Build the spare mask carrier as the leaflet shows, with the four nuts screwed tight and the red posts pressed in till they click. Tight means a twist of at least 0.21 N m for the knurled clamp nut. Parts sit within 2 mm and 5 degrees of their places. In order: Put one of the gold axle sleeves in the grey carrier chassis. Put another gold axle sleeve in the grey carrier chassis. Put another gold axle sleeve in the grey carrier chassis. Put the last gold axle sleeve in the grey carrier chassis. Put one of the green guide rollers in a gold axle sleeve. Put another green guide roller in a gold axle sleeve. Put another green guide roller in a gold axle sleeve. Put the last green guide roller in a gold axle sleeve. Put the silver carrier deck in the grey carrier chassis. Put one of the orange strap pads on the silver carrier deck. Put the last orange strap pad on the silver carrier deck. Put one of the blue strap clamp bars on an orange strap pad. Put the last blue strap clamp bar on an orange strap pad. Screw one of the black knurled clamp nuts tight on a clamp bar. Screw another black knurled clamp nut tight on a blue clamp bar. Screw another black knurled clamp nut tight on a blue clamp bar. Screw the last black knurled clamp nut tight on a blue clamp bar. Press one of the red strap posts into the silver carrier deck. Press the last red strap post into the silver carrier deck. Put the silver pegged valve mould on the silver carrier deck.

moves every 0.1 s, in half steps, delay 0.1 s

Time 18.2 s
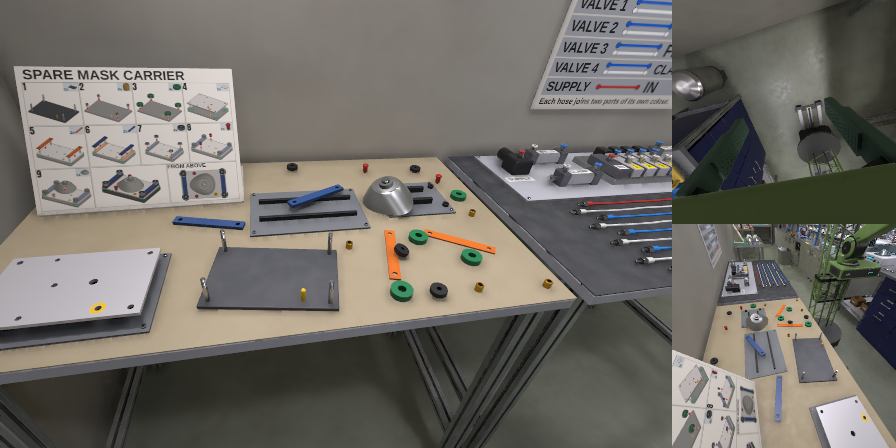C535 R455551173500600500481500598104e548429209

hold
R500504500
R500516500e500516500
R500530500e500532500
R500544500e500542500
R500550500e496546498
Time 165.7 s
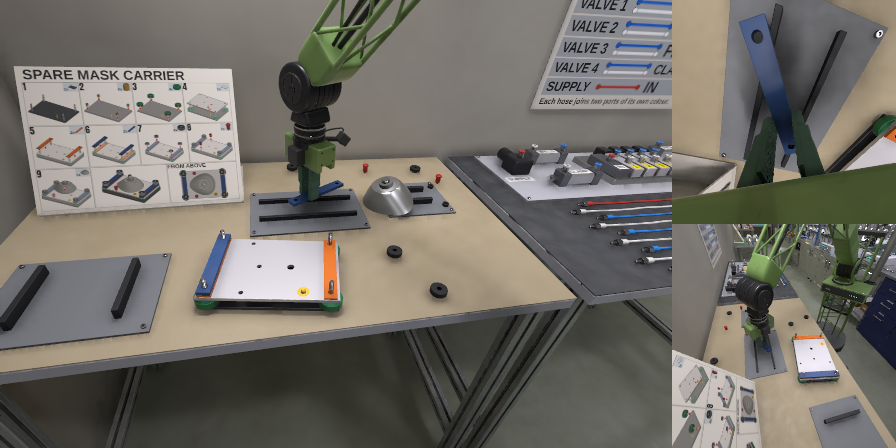C535 R491604415500600500570500429021e554463357

R510484413498466499500
R511484416498466499500
R511484416498466499500
R510484415498468499500
R510484415498468499500
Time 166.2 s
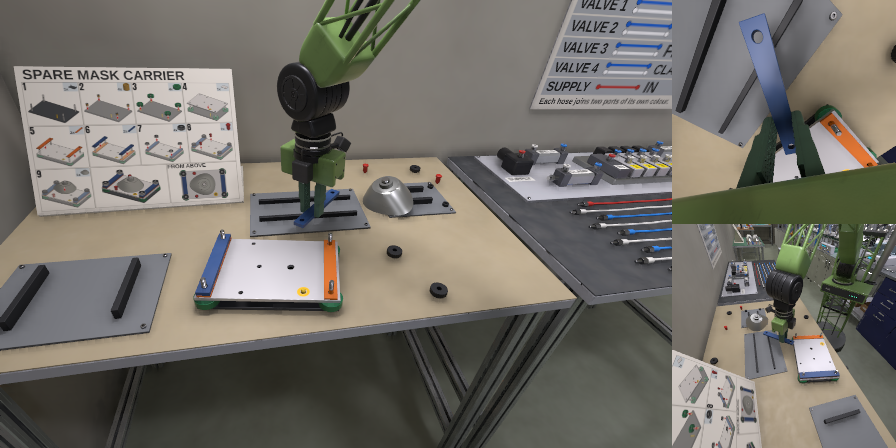C535 R494599392500600500589500455021e555451343

R510486415500466500500
R510486413500466500500
R510484415498466499500
R508486423498470499500
R508488434500474500500
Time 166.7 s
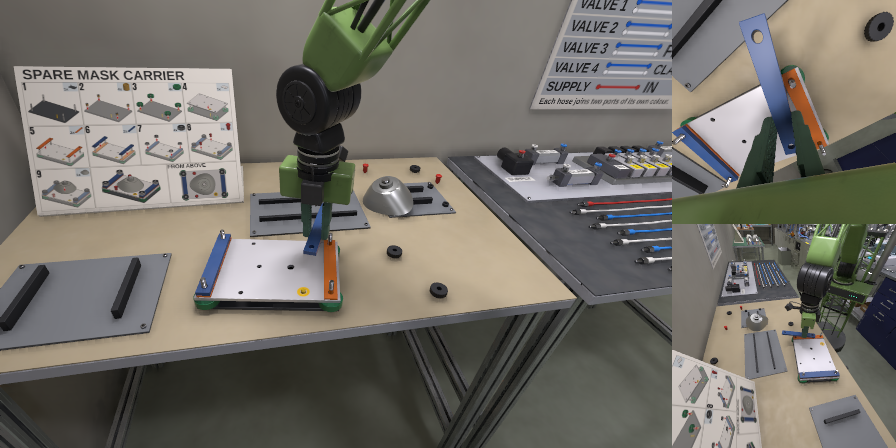C535 R497595369500600500599500486021e556441329

R506492450500480500500
R502494468498486499500
R502498486
hold
hold
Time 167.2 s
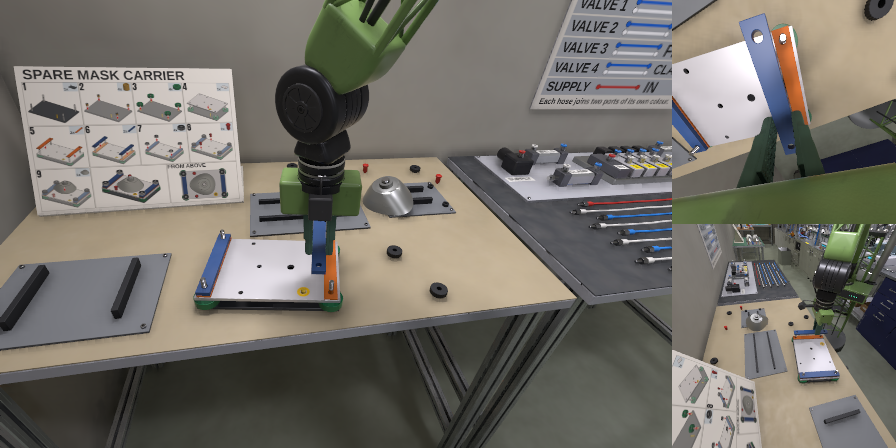C535 R499593357501600500600499502021e557437322

R500500500
hold
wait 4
R504504500502500501500
R511510500
R518514499
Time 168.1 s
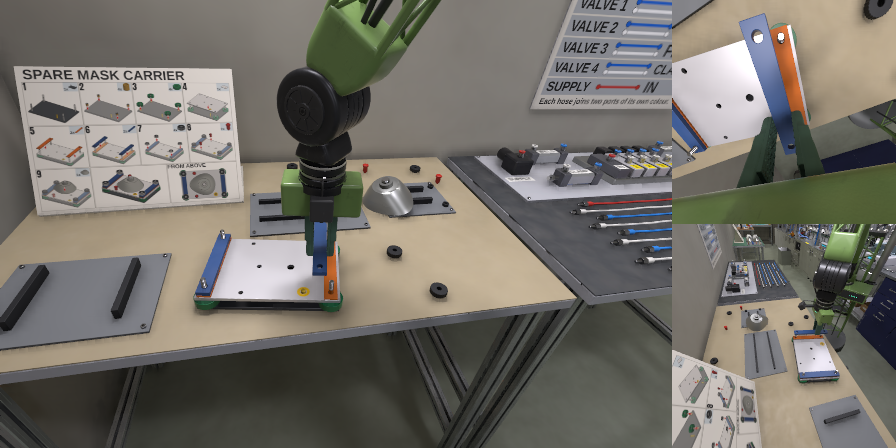C535 R499594357500600500600500502021e557437322

R520518498
R518516499
R513514501
R508512501
R504514500
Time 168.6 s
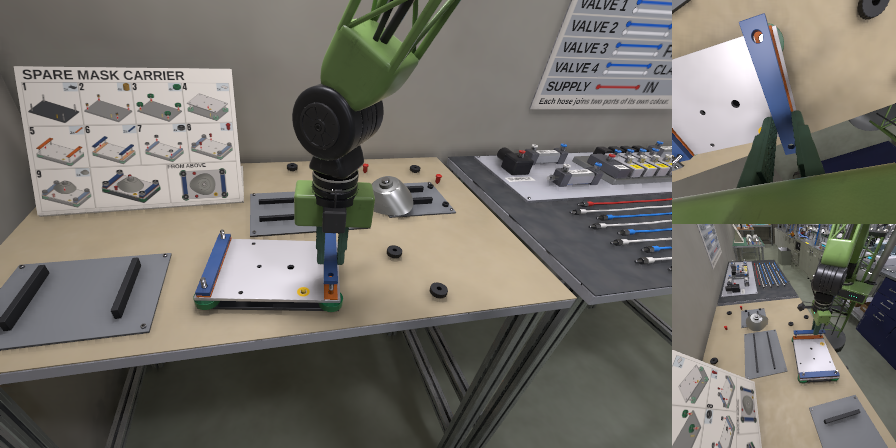C535 R504598357500600500600500502021e557438323

R501520498
R500524500
R500522500
R500518500499500502500
R500510500
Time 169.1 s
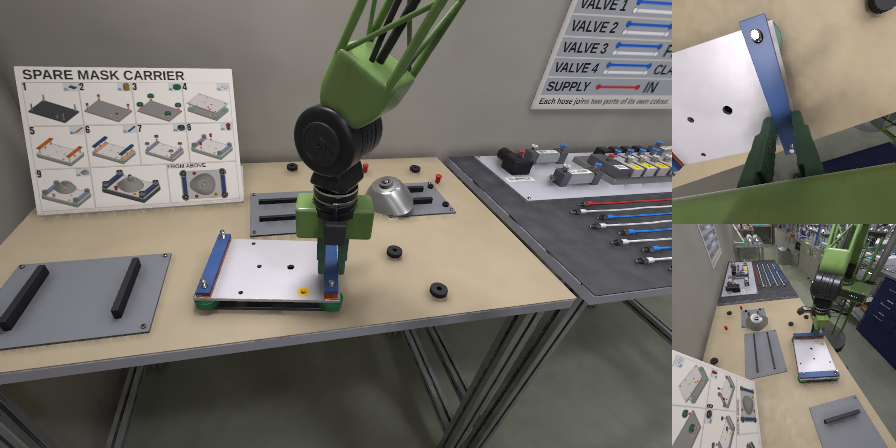C535 R504604357500600500600500502021e554441325

hold
hold
hold
R500506500
R500510500
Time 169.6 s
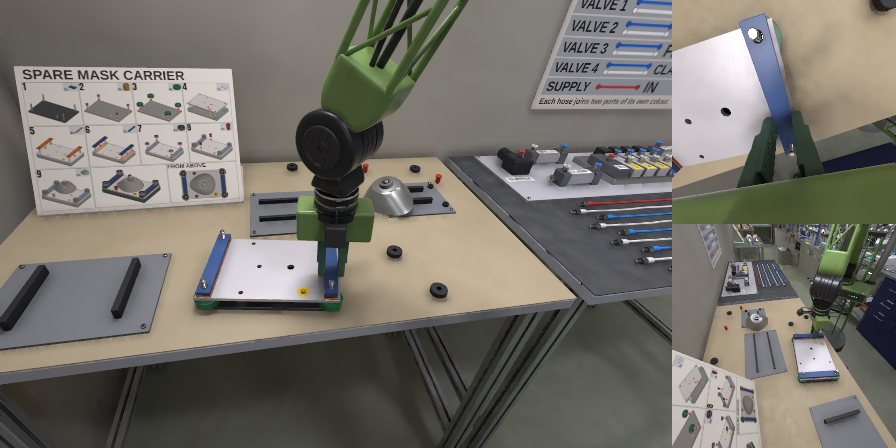C535 R504605357500600500600500502021e554442326

hold
R500502500500500500514
R499502502500500500509
hold
R500498500
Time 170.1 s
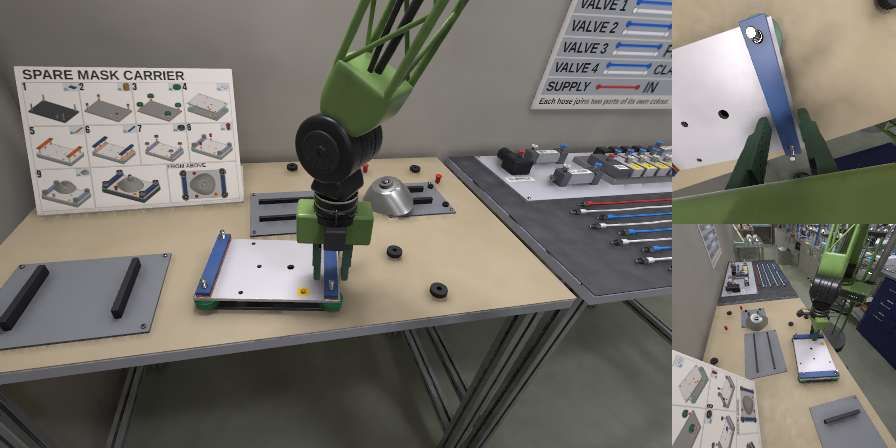C535 R504606357500600500600500502035e553443326

hold
hold
R500500500500500500505
R500500500500500500514
hold
